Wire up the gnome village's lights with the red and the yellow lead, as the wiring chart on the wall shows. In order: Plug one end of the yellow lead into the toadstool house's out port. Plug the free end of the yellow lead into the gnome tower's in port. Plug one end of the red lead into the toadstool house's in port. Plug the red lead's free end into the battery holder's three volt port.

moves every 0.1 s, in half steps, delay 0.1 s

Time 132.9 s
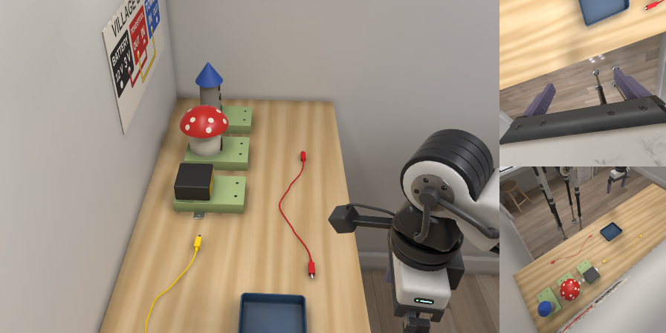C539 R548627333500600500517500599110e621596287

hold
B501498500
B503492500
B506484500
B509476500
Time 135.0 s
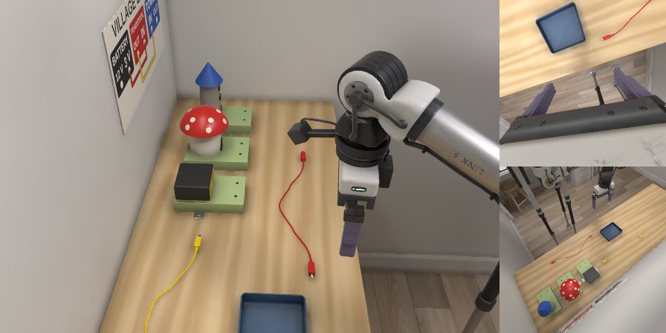C539 R539627374500600500516500599110e612596328

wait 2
R499500502
R497502508503498500500
R495506516508494499500e497502500
R492508527514492498500e494504501
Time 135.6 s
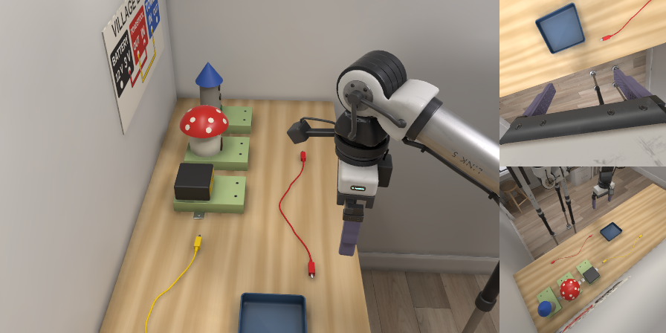C539 R539627375500600501516499599110e612596329

R491510536520488497500e492508501
R488512546524484495500e489508502
R485512554528480493500e489508502
R483508562533476492500e488506503
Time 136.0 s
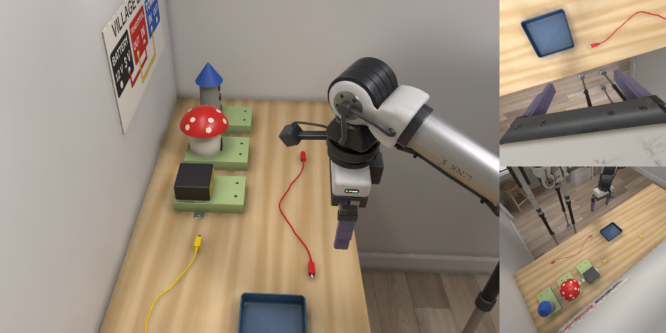C539 R537629382502599514507486599110e610597329

R480506570538472489500e485512504
R477500578542468484500e482514504
R472496584547462478500e478514506
R468488586550456473500e478518506
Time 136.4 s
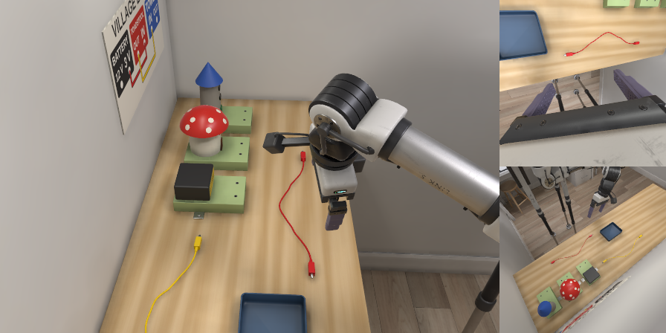C539 R533630396505592540485461591110e607599330

R461480588552452467500e478520506
R454470588556450459500e473516510
R443464582557446451500e473520510
R430460573559442442500e472522511
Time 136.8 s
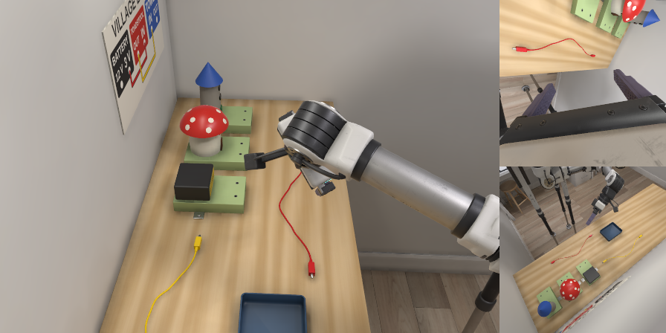C539 R525626415505569572447441561110e601602332

R417456563563438433500
R404458548565436424500e472528511
R387464530565436417500e469518514
R373478512567436411500
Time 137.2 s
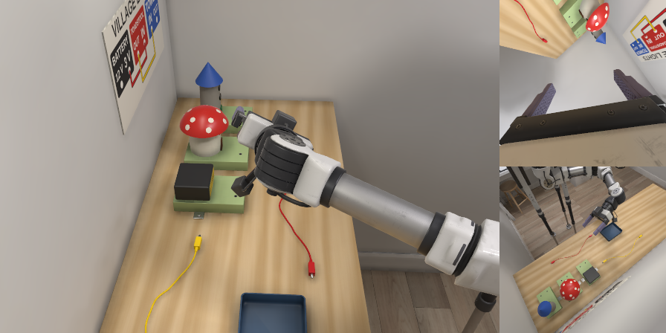C539 R509618428492532594407464505110e595607334

R361496495571436406500e466530519
R356508479571436406500e468518519
R362518467565438417500e471520518
R377524457557440431500e478526516
